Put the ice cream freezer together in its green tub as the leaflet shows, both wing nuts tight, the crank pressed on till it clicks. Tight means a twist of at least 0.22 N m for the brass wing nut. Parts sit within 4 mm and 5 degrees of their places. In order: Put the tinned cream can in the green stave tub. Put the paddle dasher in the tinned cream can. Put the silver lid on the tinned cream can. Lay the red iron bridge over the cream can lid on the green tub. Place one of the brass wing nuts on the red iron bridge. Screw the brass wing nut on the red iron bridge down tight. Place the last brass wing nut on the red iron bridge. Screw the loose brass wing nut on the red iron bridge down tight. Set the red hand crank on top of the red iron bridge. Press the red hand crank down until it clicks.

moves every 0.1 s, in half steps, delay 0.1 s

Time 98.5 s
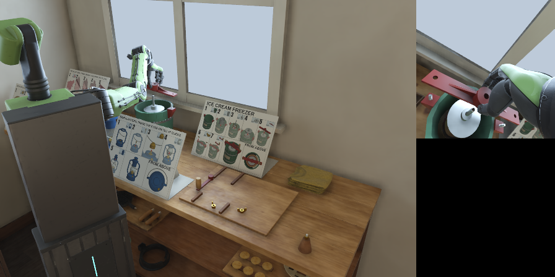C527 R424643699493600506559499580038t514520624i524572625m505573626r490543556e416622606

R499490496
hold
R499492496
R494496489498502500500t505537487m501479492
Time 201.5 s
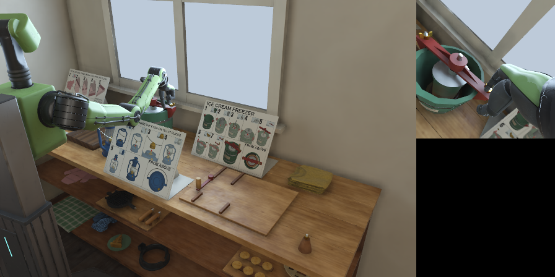C527 R442662674500600500533500595022t515519624i515570624m506543574r490540566e412638586

R514502519500502500500i500505501
R522502511500504500500i500506501
R522492504500504500500i499506501
R514474503i499506501
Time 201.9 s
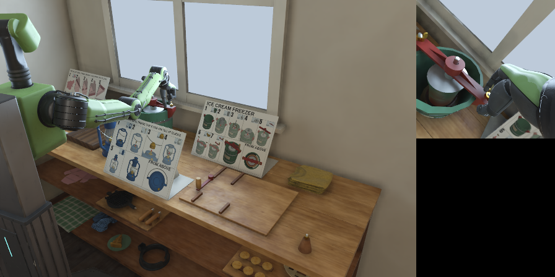C527 R444662678500600500533500594023t515519624i516571625m506543575r490540566e413632588

R509470484500504500500
R510480453500506500500i498503500
R509506445500506500500i499500500
R502528468i500498499
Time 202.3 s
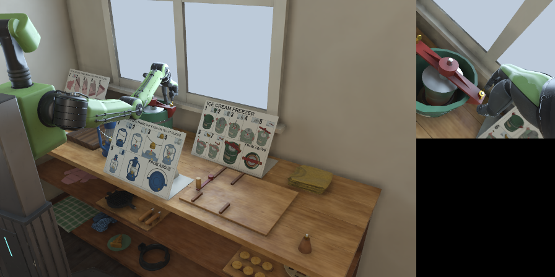C527 R446658674500600500536500593025t515519624i515576626m506543575r490540566e415634586

R494532491
R484518501498496502500i500498500
R477504503500494500500
R476500505500494500500
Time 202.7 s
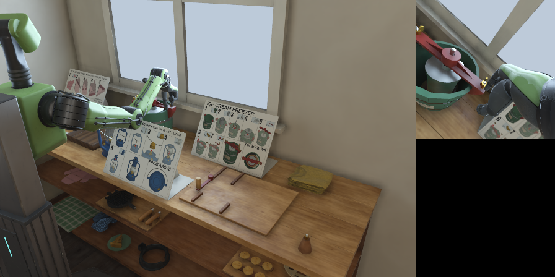C527 R446662670500600500537500593025t515519624i515575625m506543575r490540566e414641583

R477500512500494500500
R478500520498494500500i501497500
R483500525
R486502528500496500500i502498500
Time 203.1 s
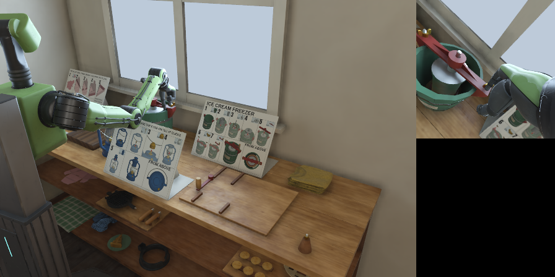C527 R443662671500600500534500594025t515519624i514575625m506543575r490540566e412640584

R494502527500498500500
R505502526500500500500i501503500
R516502520500502500500i500505500
R522502511500504500500
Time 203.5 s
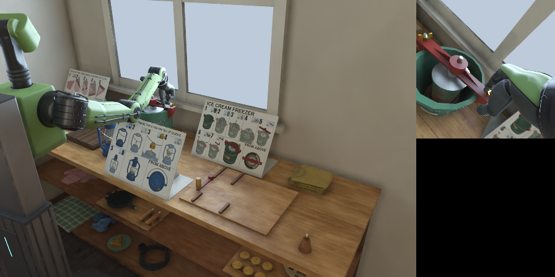C527 R442662676500600500532500595022t515519624i516569625m506543575r490540566e412634587

R522492504500504500500i499506500
R514474503i499506501
R506468501i499505501
R502480498
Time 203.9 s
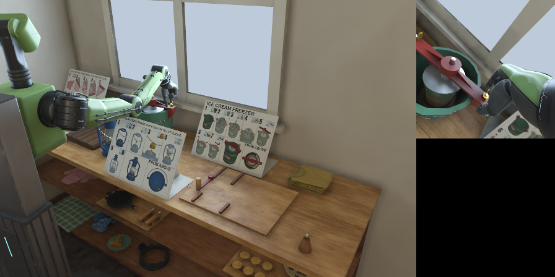C527 R445660678500600499534501594024t515519624i516574625m506543575r490540566e414629588

Ri499499500
hold
Ri500497499
Ri500498500
R499500496
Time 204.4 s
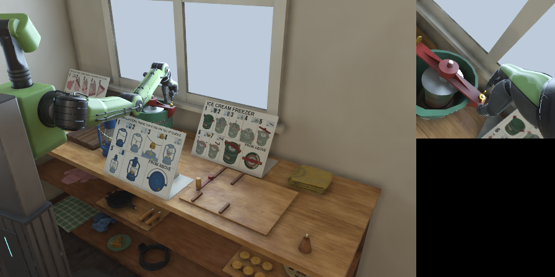C527 R445658678500600500535500594025t515519624i515575626m506543575r490540566e415628588

R502500470500504500500
R507504446500506500500
R505520456500506500500
R500530482500502500500
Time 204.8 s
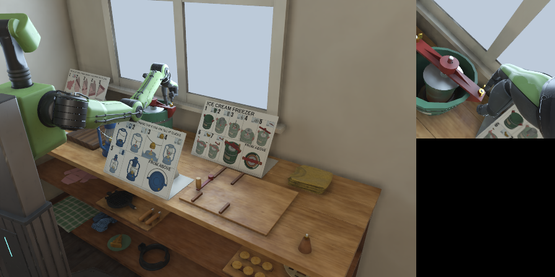C527 R446658672500600500537500593025t515519624i515574626m506543575r490540566e415636585

R490524498500498500500
R482510500500496500500
R477502503500494500500
R476500509500494500500
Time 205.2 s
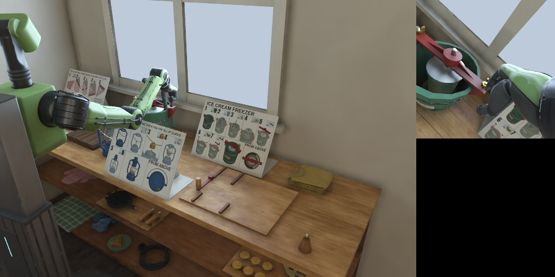C527 R445663670500600500536500593025t515519624i514575626m506543575r490540566e414642583

R478500516498494500500
R481500523498494500500i502498499
R485500525i502498499
R490502529i502500500
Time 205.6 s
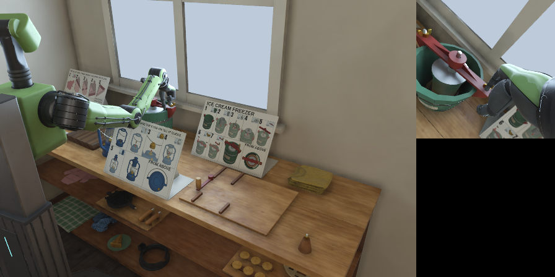C527 R443662672500600500533500594024t515519624i514573625m506543575r490540566e412640585

R501502527500500500500
R512502523500502500500i500504501
R520502514500504500500i500505501
R523498507500504500500i499506501
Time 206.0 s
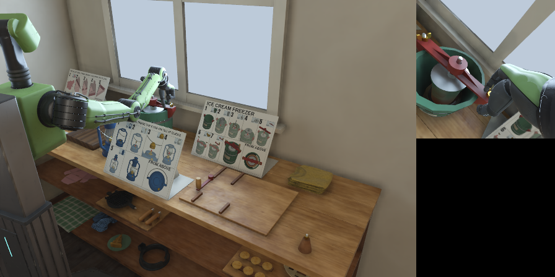C527 R442662677500600500533500595022t515519624i516570625m506543575r490540566e413634587

R518482504i499506501
R511470496500502500500i499505500
R508474469502504500500i499504500
R512494443500506500500i499502500
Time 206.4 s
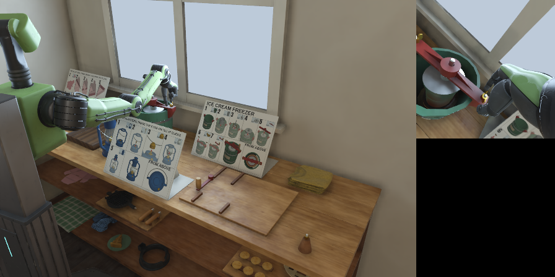C527 R445659678500600500535500594025t515519624i516575626m506543575r490540566e414629588

R508520453500506500500i499498500
R500532482500502500500
R486526497498498500500i500497500
R477510501498494500500
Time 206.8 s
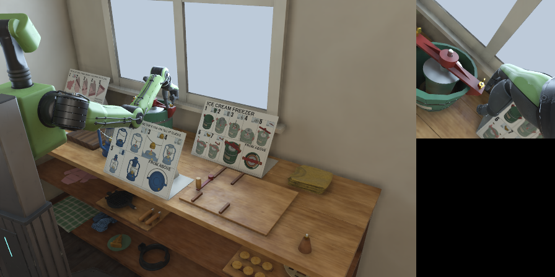C527 R447662669500600501538499593025t515519624i515576626m506543575r490540566e415641583

R477500503500494500500
R478500510500494500500
R478500516500494500500
R479500522500494500500i501498499
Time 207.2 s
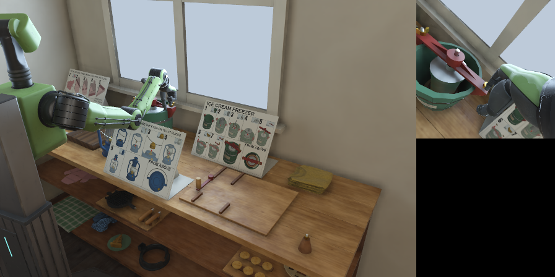C527 R444663670500600500535500594025t515519624i514576626m506543575r490540566e413642584

R485500525
R490502529i502500500
R500502529
R510502522500502500500i501504501
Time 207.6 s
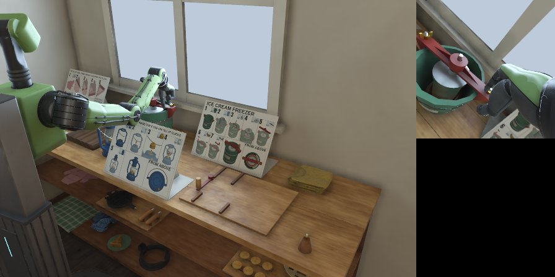C527 R441662674500600500532500595022t515519624i515570624m506543575r490540566e412637586

R520502514500504500500i500505501
R523498507500504500500
R518484504i499506501
R509470496500502500500
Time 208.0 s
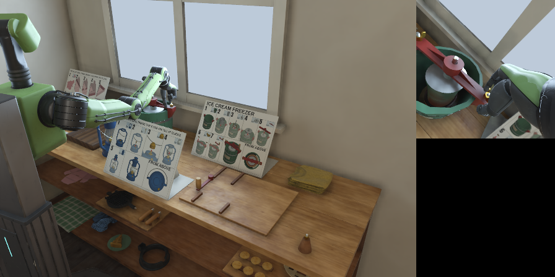C527 R444663678500600500534500594023t515519624i517572625m506543575r490540566e414631588

R508474469500504500500i498504500
R512492443500508500500
R508520453i499499500
R500532482i500497500
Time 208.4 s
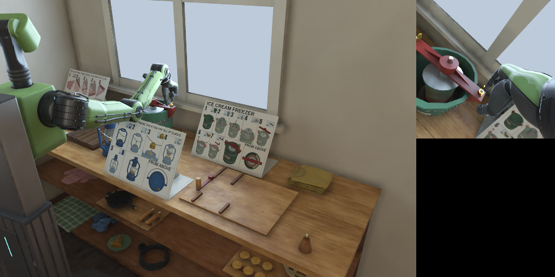C527 R446658672500600500537500593026t515519624i515577626m506543575r490540566e415636585

R488526498498498500500
R477510501500496500500
R477502503500494500500
R476500509500494500500
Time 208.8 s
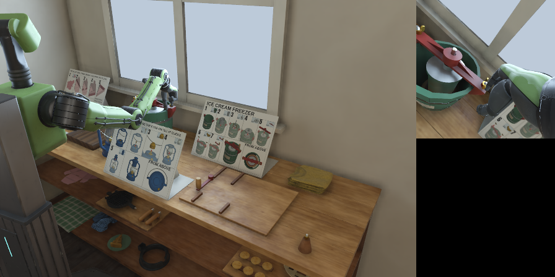C527 R445663670500600500537500593025t515519624i514575626m506543575r490540566e414642583

R478500516500494500500
R479500522498494500500
R485500525i502498499
R490502529i502500500
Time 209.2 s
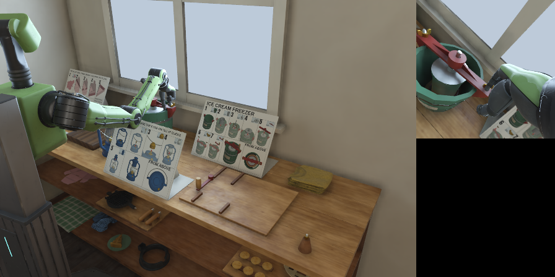C527 R443663672500600500533500594024t515519624i514573625m506543574r490540566e412640584

R501502527
R512502523500502500500i501504501
R520502514i500505501
R523498507500504500500
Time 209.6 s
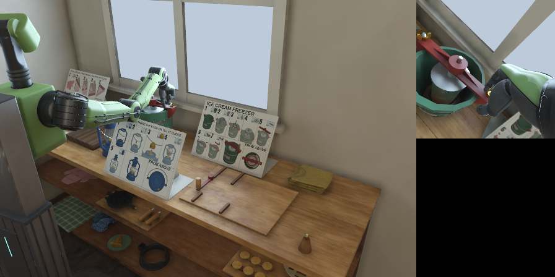C527 R442663677500600500533500595022t515519624i516570625m506543575r490540566e413634587

R518484504i499506500
R509470496
R508474469502504500500i498504500
R512492443502508500500
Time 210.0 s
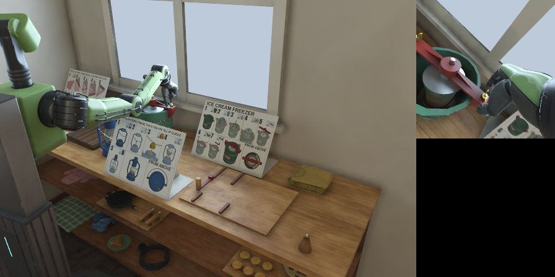C527 R445660678500600500534500594025t515519624i516575625m506543575r490540566e414630588

R507520455i499499500
R500532482i500497500
R488526498498498500500
R479510502498494500500
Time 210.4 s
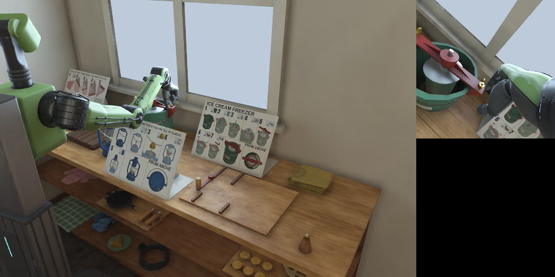C527 R447662670500600501538499593025t515519624i515576625m506543575r490540566e414641583

R477502503500494500500
R476500507500494500500
R476500516500494500500i501498500
R479500522500494500500
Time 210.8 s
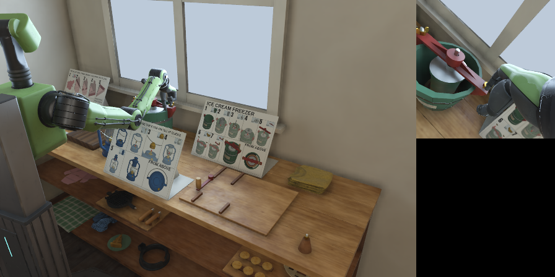C527 R444663670500600501535500594025t515519624i514576625m506543575r490540566e413642583

R485500525i502498500
R490502529
R500502529
R512502523498500500500
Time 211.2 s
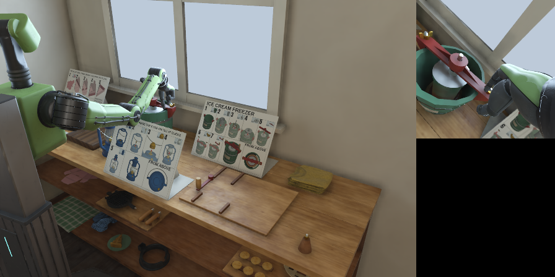C527 R441663674500600501533499595022t515519624i516570625m506543575r490540566e412638586

R520502514500504500500i500505501
R523498507500506500500
R516484503i499506501
R508468502i499505500
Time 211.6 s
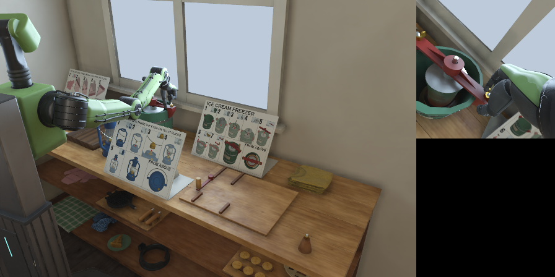C527 R444663678500600500534500594023t515519624i516572625m506543575r490540566e414632588

R504474499
Ri499502500
R500500498i500499500
Ri500497500
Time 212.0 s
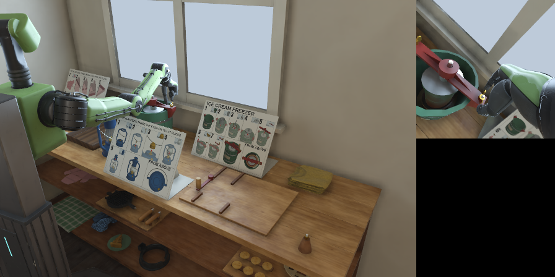C527 R445658678500600500535500594026t515519624i515577626m506543575r490540566e414629588

R499502496
R502502472500502500500
R506504448500506500500
R507518456
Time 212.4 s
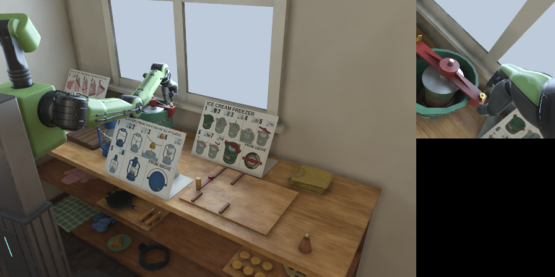C527 R446659676500600500535500594025t515519624i515574626m506543575r490540566e414632587

R500530482
R491526496
R484510499500496500500
R482500500
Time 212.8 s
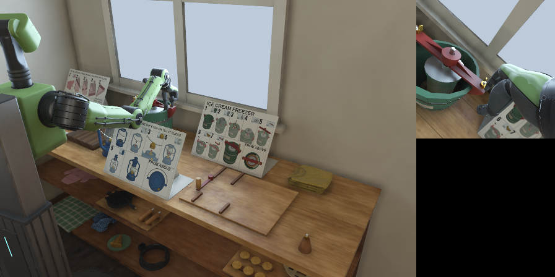C527 R446663670500600500537500593025t515519624i515574626m506543575r490540566e414641583

R478500506500494500500
R477500512498494500500
R478500516498494500500
R482500519500496500500i501497499
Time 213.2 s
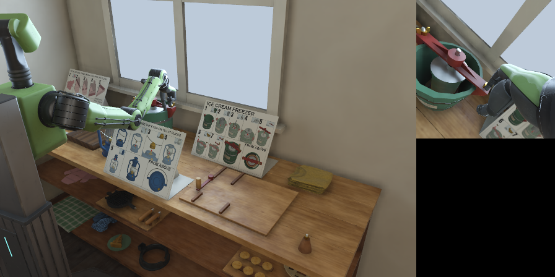C527 R443663670500600500534500594025t515519624i514576626m506543575r490540566e413642584

R483500521500496500500
R489502524
R499502524i501502501
R501502516i501504501
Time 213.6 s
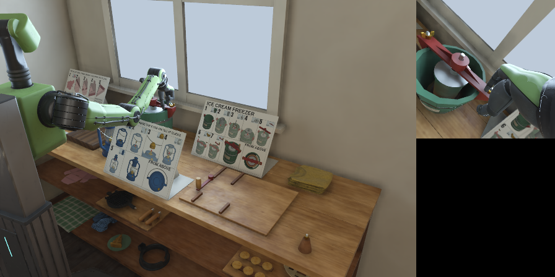C527 R441663674500600500532500595022t515519624i515570624m506543575r490540566e412638586

R500498508
R502484500i500505501
R502470500i499506501
R502474500
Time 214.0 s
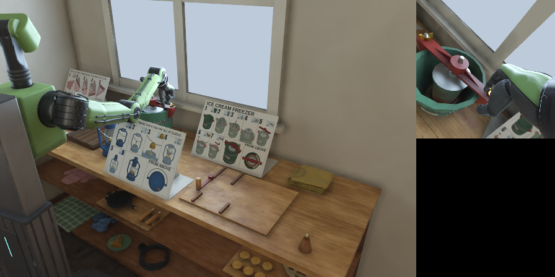C527 R441662676500600500532500595023t515519624i516572625m506543575r490540566e412635587

Ri499501500
Ri500498499
hold
Ri500499500
hold
R498500500
hold
R496500501
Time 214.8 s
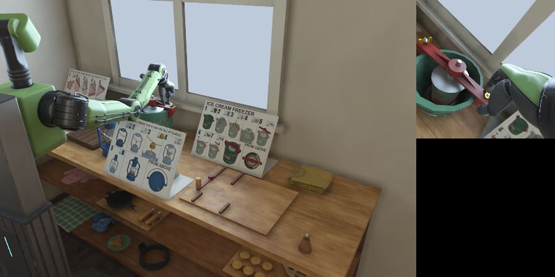C527 R441659676500600500532500595025t515519624i515575626m506543575r490540566e412634587

R498500502
hold
hold
R522466484498506502500
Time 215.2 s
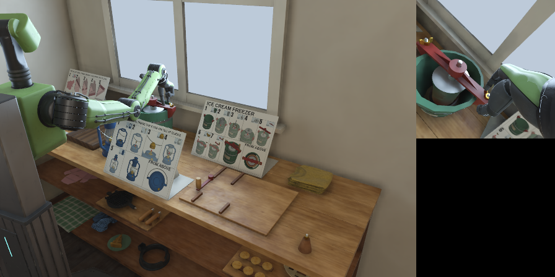C527 R441659676500600500532500595025t515519624i515575626m506543575r490540566e412634587

R546436466495514503500
R568436448493522505500
R581464435491526506500
R588478428491530504500
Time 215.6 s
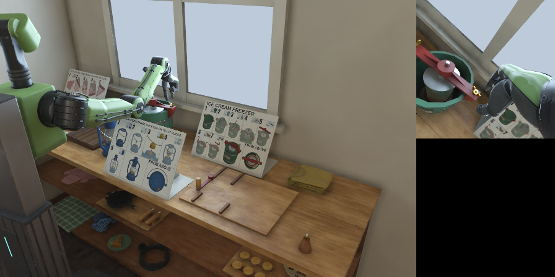C527 R449650670498600497540504591025t515519624i515575626m506543575r490540566e417630587

R589486426493530505500
R587492424493532505500
R586494420493532503500
R582496417493532503500
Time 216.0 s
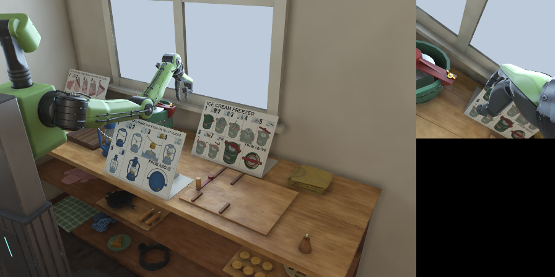C527 R467646655493599493559510580025t515519624i515575626m506543575r490540566e428630581

R582498417493532503500
R581498414494532501500
R579498412496532499500
R575498411496532497500
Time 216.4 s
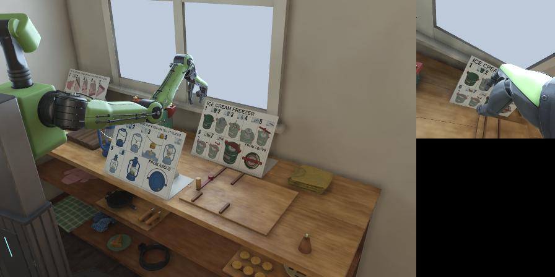C527 R485645638489599491576514563025t515519624i515575626m506543575r490540566e438631573

R573498411496532497500
R572498408496532497500
R570498406496534497500
R566498405497534495500
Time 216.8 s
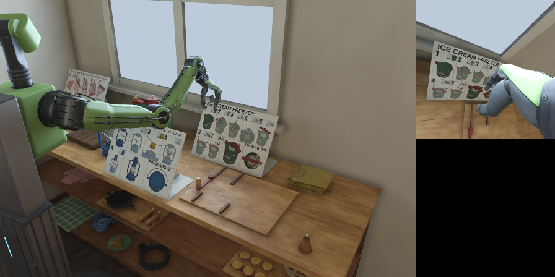C527 R501645620489599491589514543025t515519624i515575626m506543575r490540566e447632563

R565496403497532493500
R563494403498532491500
R561496402498532491500
R559494402498532489500
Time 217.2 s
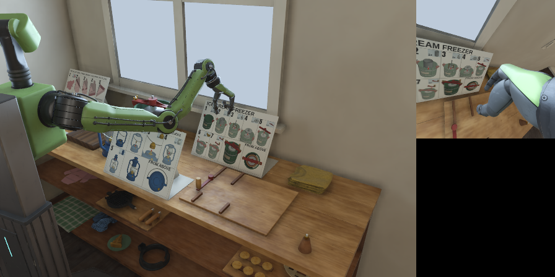C527 R515644600491599492597510520025t515519624i515575626m506543575r490540566e455633552

R554494407498528489500
R532496441497518493500
R511498478
hold
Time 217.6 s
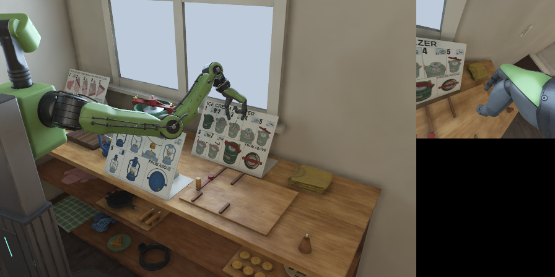C527 R526643583496600493600504501025t515519624i515575626m506543575r490540566e460633541

hold
Ri500501500
Rt500493501i501507501m500499509r500499505
R500500498t500484502i500520501m499511532r499502526
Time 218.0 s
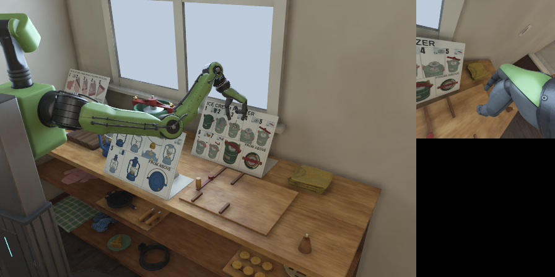C527 R526643583496600492600504501025t515519624i515575626m506543575r490540566e460633541

Rt500475500i505527499m498540547r498528551
R498500502t500479499m498560540r498557550
Rt500484497i502512497m499552519r499558530
Rt500491498i502505499m500529503r499542506
